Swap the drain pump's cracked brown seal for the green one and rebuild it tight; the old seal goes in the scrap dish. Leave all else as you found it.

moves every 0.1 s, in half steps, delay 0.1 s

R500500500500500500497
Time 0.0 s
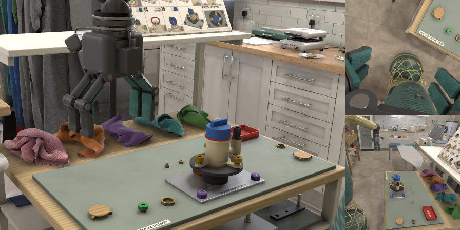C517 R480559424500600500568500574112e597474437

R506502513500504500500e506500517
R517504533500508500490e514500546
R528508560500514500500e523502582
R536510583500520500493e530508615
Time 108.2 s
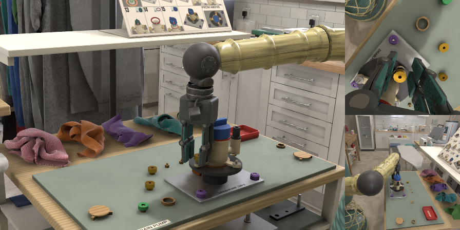C517 R519606512500600500422500563031e634539546

R489498513500612500500e495466481
R492498514500612500500e499466480
R496500516500612500500e504466480
R498500516500604500500e504466480
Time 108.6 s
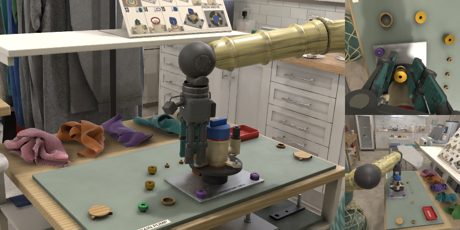C517 R517606515500600500495500600031e633532542

R501500509500564500500e503478488
R501498503e504492495
hold
R500500500500500500500
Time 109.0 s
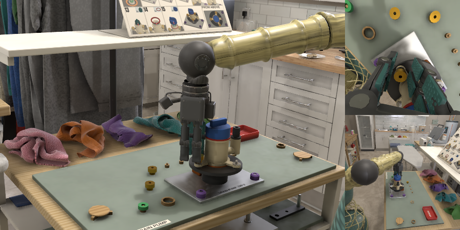C517 R517606517500600500523500597031e634529540

hold
R499500497502492501484
R498500493502456501500
R500498485500416500500e497528518
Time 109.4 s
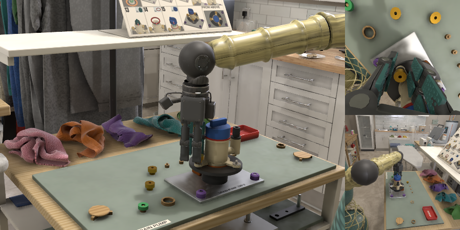C517 R517606516500600501510500599023e634529540

R503498482498396499500e499538523
R507498483500394500500e500536522
R508498484500394500500e503534520
R510498487498394499504e503534519
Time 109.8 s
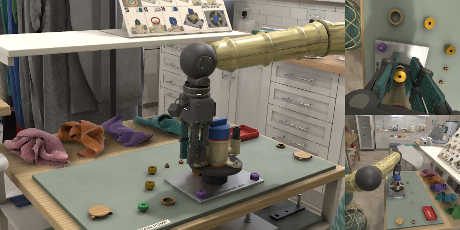C517 R518606513500600501437499577022e634537545

R511498489498394499500e506534517
R512498492500398500500e507532516
R511498494500420500500e506526511
R507498498501456498515
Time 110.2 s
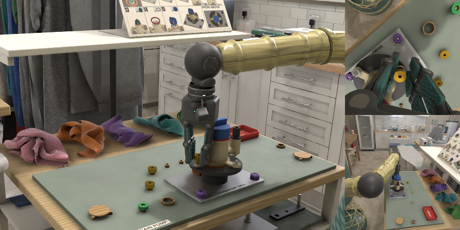C517 R521606511499600500401499517022e635544548

R498498499501518498509
R488500502498576499500e491478490
R485500505500602500500e490472487
R486500508500606500500e493470484
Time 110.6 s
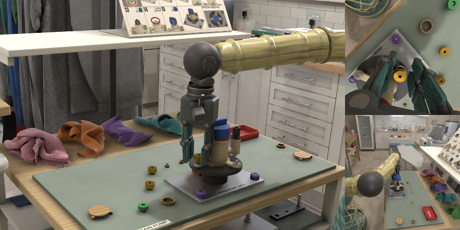C517 R519605512500600500416500554031e634540547

R490500509500606500500e496468483
R491500512500606500500e498466482
R495500513502606501500e501466481
R497498514502602501500e504468480
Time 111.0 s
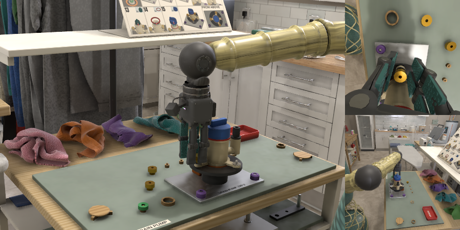C517 R517606514500600500480500598031e633533543

R500496511500580500500e504474484
R500498506500544500484e504486491
R499500497500482500500
R501500487500424500500e496526516
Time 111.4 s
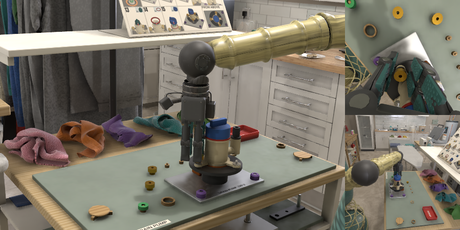C517 R517605516500600500510500600022e634530541

R500500483500398500500e498534523
R505498483500392500500e500534522
R507498483500392500500e503534519
R510498485498392499504e503536519
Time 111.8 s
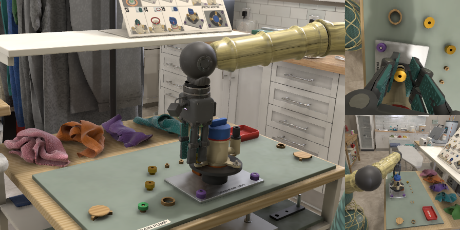C517 R518605513500600501437499578022e634537545

R514500486498392499500e508536518
R515500489498398499500e510532517
R514500492498420499500e508526512
R509500495498454499515e503518508
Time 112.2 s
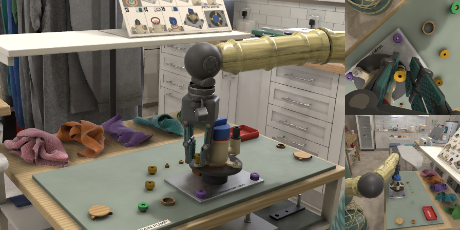C517 R521605511499600501402499518022e635543548

R497500497498518499509e496496499
R488500504500576500500
R484498507500602500500e491468484
R486498508500606500500e491472484
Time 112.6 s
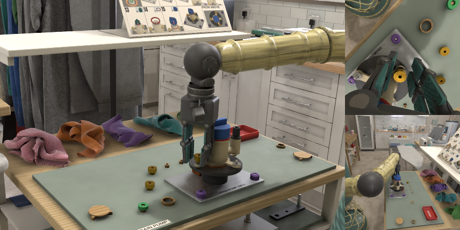C517 R519605512500600500416500555031e634540547

R489500511500606500500e493470484
R490498513500606500500e497466481
R494498515500606500500e499466480
R499498514500600500500e503470482
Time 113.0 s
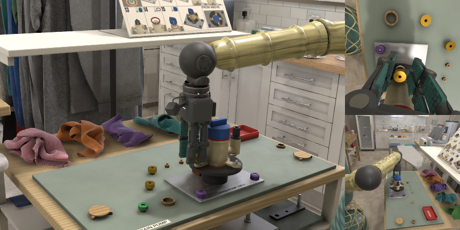C517 R517605515500600500481500598031e633533543

R499498513500578500500e503476486
R500500506500544500484
R498500495500480500500
R500500485500420500500e496526516
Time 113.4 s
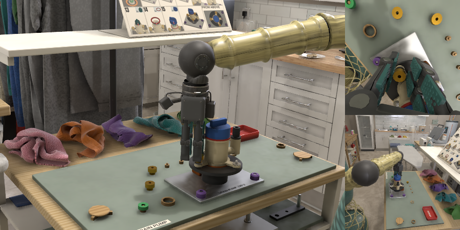C517 R517605516500600500509500600022e633530541

R502500484500394500500e500536522
R505500483500388500500e500538522
R508500484500386500500e505538521
R512500485500388500504e507536520
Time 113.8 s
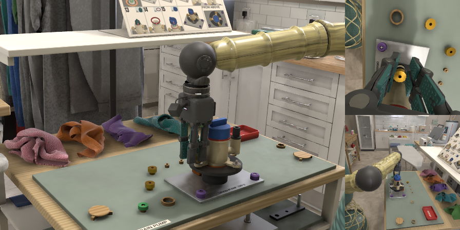C517 R518605513500600501434500575022e633538545

R513500488500390500500e510534519
R516500493498392499500e510534517
R512500496498418499500e508528512
R505500498500460500500
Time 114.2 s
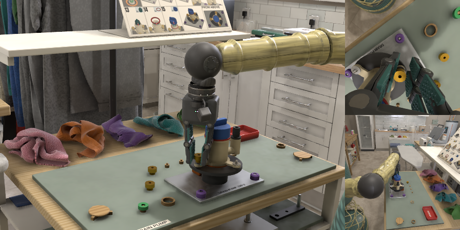C517 R521605511500600500401500510022e635544549

hold
hold
hold
hold
R494500500500544500515
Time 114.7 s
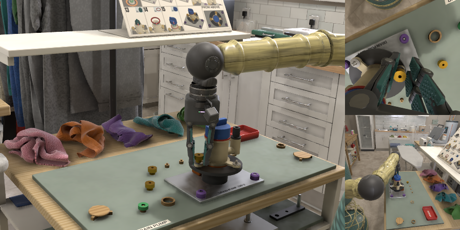C517 R521605511500600501400500506022e636545549

R487500501500588500509e490474487
R485500505500606500500e490472487
R487500510500606500500e493470484
R489500513500606500500e496468483
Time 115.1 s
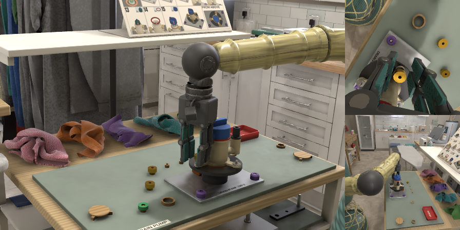C517 R519606512500600500429500570031e634539546

R491498512500606500500e497468481
R493498512500606500500e501466481
R499498514500602500500e503468482
R499498513502580501500e503474486
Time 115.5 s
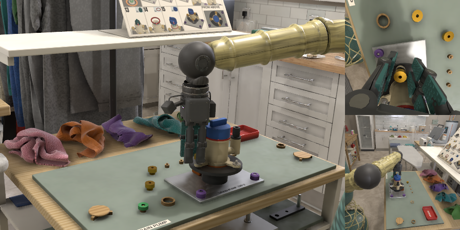C517 R517605515500600500499500600031e633532542

R500500506502544501484
R500498496500482500500
R501498487500424500500e499524514
R502498484500398500500e499534519
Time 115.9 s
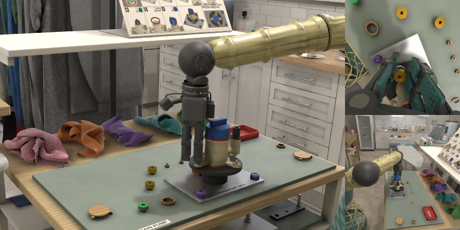C517 R517605515500600500491500600022e633532542

R505498483500394500500e501536520
R508498484498394499500e503534519
R512498485498394499504e506532517
R513498488500394500500e508534518
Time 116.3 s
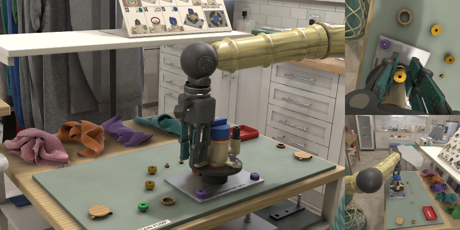C517 R519605512500600501423499563022e634539546

R514498491498398499500e507532516
R513498494498422499500e506524511
R508498497501456498514e504512506
R498498499501518498509
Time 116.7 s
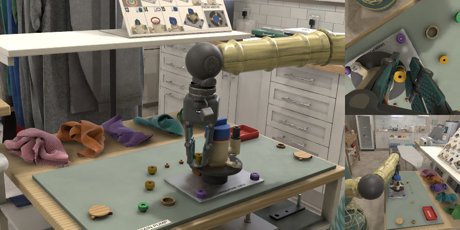C517 R521605511500600501401500511034e636544549

R488500502498576499500e491478490
R483500504500602500500e488472487
R484500507500606500500e491468484
R487498510500606500500e494468483
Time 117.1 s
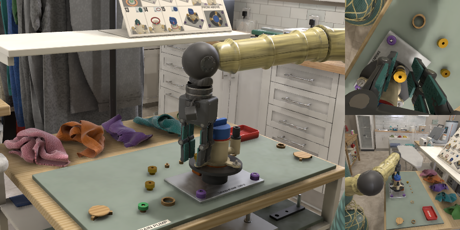C517 R518605512500600500429500570031e633539546

R492498514500606500500e498468482
R494500515500606500500e501468481
R499498514500602500500e503468482
R500498511502578501500e504476484
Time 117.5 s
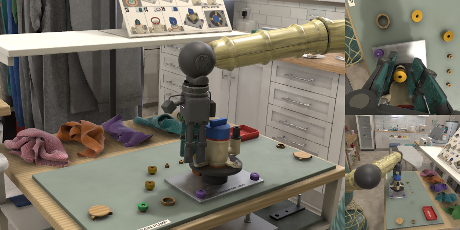C517 R517605515500600500499500600031e633532542

R500498504502544501484
R500498496500482500500
R500498489500424500500e498524516
R502500484500398500500e498534523
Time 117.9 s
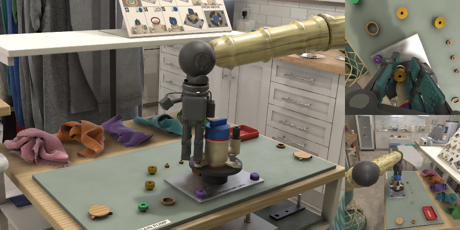C517 R517605515500600500492500600022e633532542

R504500484500394500500e500536522
R508500486498394499500e503534519
R511500487498394499504e506534517
R513500488500394500500e506534517
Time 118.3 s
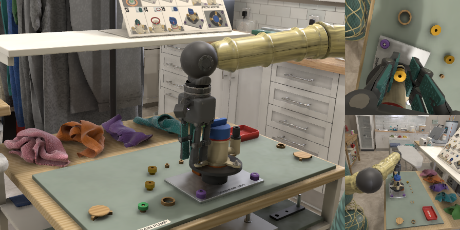C517 R519605512500600500423499563022e634539546

R514500491500398500500e509534516
R513500494498422499500e508526512
R508500497499456497514e506512507
R499500497501518498509
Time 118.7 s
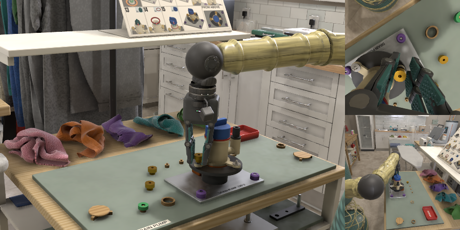C517 R521605511500600500401500511034e635544549

R488500502500576500500e493478491
R484500507500604500500e490474487
R486500509500610500500e491468484
R487500512500610500500e495466481
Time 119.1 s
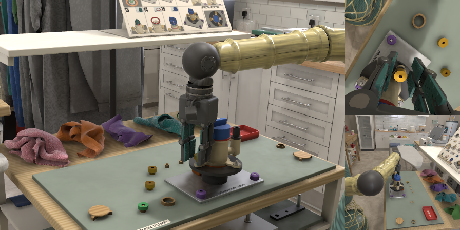C517 R519605512500600500430500571031e634539546

R490498513500610500500e499466480
R494500515500610500500e503468482
R499498514500610500500e505466481
R500498511502586501500e504472484
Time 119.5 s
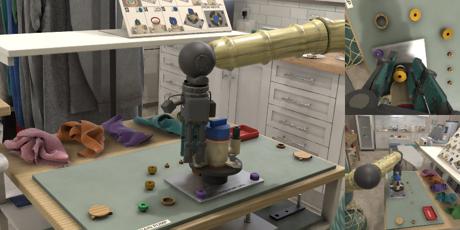C517 R517605516500600500505500600031e634531542

R500498504502542501500
hold
hold
hold
hold
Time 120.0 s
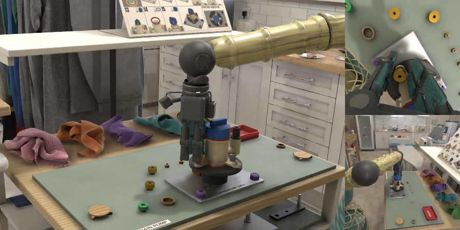C517 R517605516500600500523500597031e634530541

R498500493500456500484
R500500485500412500500e498528516
R502502484500394500500e498536521
R506502485498392499500e500536522
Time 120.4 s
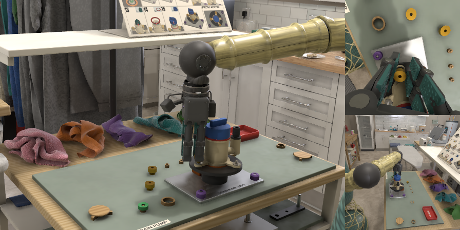C517 R517605514500600501472499596022e633534543

R508500486498394499500e503534520
R511500487500394500500e506534517
R513500488500394500504e504536517
R514500491500398500500e507534516
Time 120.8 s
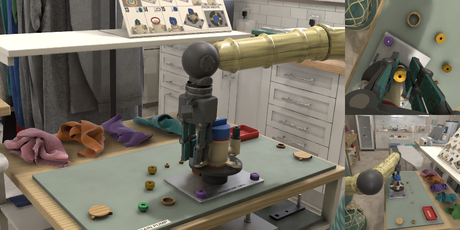C517 R520605512500600501411499546022e634541547

R511500494498422499500e506524511
R506500496499456497515e502514507
R497500497500518500509
R488500502500574500500e495476490
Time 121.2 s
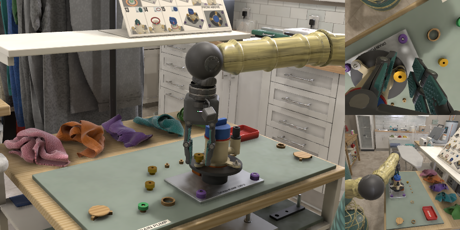C517 R521605511500600500402500519036e635544548

R485498505500602500500e491470486
R486498509500606500500e491470484
R489498511500606500500e496468483
R493498512500606500500e498468482
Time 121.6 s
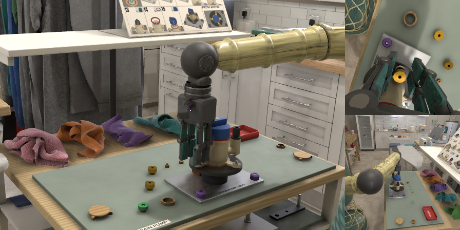C517 R518605513500600500443500582031e633537545

R495500513500606500500e501466481
R497500514500602500500e503468482
R499498513500580500500e503476486
R500498506500544500484
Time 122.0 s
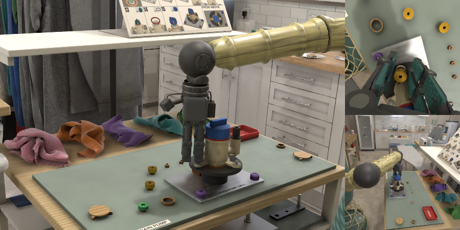C517 R517605516500600500512500599031e634531542

R500500496500482500500
R501500487502424501500e499524514
R503500482500398500500e498534521
R507500483500392500500e500538522
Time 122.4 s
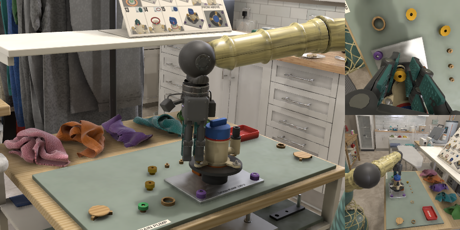C517 R517605514500600500472500596022e633534544

R508500484500392500500e503534519
R510500485498394499504e504532517
R513500488498394499500e506534517
R514500491498398499500e509534516
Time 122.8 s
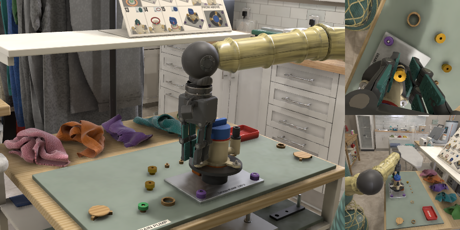C517 R519605511500600501412499547022e634541547

R511500494498420499500e506526513
R508500497500454500514e503516508
R498500499501518498509
R488500502500576500500e492478488
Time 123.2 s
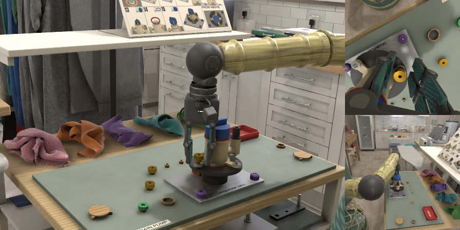C517 R521605511500600500402500519032e635544549

R485498505500602500500e491472486
R488498508500606500500e493470484
R489498511500606500500e496466483
R491500512500606500500e497468481
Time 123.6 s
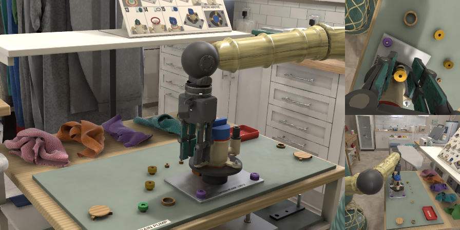C517 R518605513500600500443500582031e634537545

R492500514500606500500e499466480
R497500514500602500500e503468482
R498498510500578500500e503476486
R500498506500544500484
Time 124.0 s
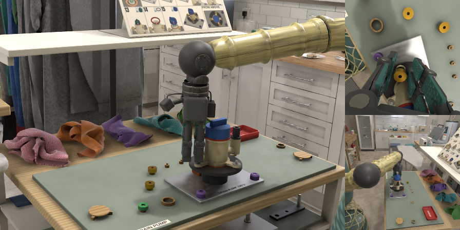C517 R517605516500600500511500599031e633531542

R499500497500480500500
R499500487502420501500e496524516
R500500483500394500500e498536523
R505500483500388500500e500536522
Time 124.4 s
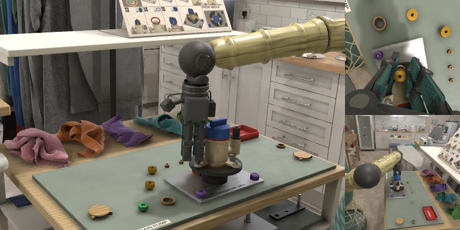C517 R517605514500600500470500595022e633534544

R508500484500388500500e503536519
R512496485500388500504e508534518
R513496488498390499500e509532516
R514496492498394499500e509532516
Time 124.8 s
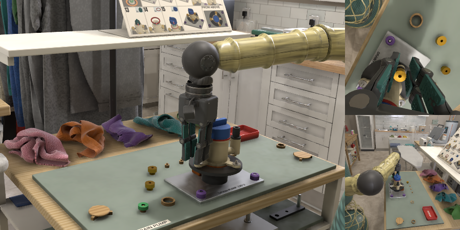C517 R520604511500600501409500541022e634542547

R512498496500420500500e508526512
R505498498500460500500
hold
hold
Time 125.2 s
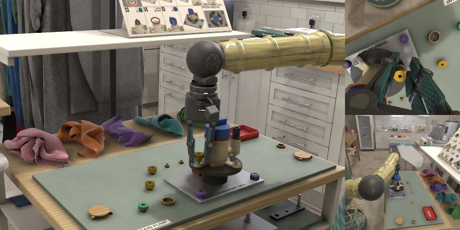C517 R521604511500600500400500505022e635545549

hold
R498476499
R494456500500502500500
R478456502500506500500
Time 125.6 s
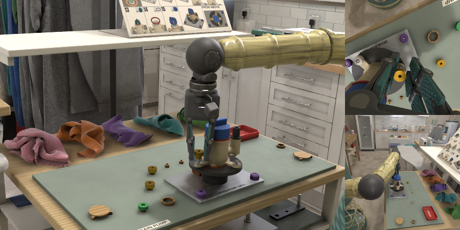C517 R521599511500600500400500506022e635543548

R458474503500510500500e462486494
R434500510500516500500e439492495
R417524515500522500500e423494493
R405538516500526500500e415498492
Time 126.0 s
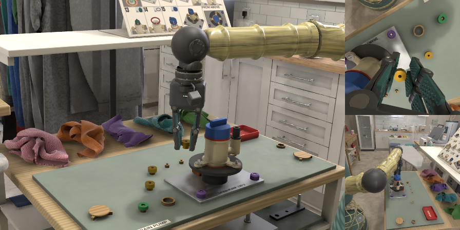C517 R508598513500600500401501517022e623540547

R403542518502528501500e411502491
R398542518502528501500e408506487
R398544518501526503500e409510486
R403544518501524503500e413514485
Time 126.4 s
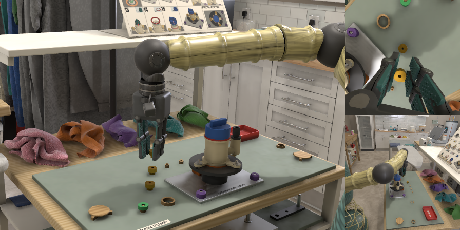C517 R486608517501600500407501536022e603542544

R414546516501522503500e423518487
R447552509501516503500e451520494
R475556503e476522501
R494546500e491518505
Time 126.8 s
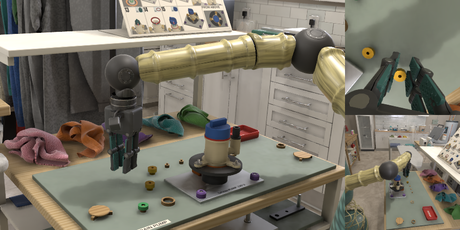C517 R474618519501600500412501547022e591546542

R498534499502500501517e496512505
R500518500
R503504499500500500500
hold
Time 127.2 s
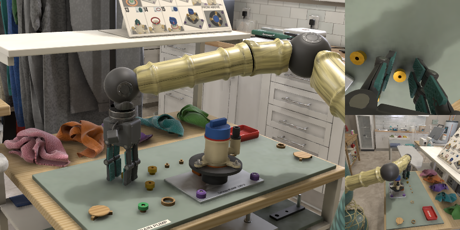C517 R474623519500600500412500547039e590547543

hold
R498500499
hold
hold
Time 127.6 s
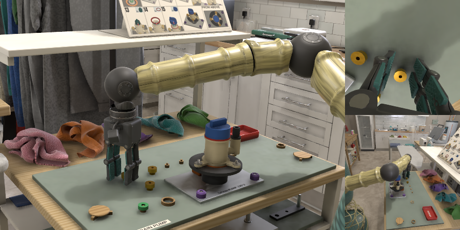C517 R474623519500600500412500547039e590547543

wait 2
R501476498
R503448499500500500504
R503418497500502500500e513470490
R507402498e515466489
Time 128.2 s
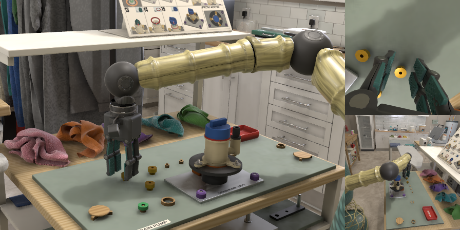C517 R474616519500600500412500547043e592543541

R521396502500506500500e529460488
R540400503500510500508e545458490
R563412503500514500500e563462497
R583428507500516500508e582468504
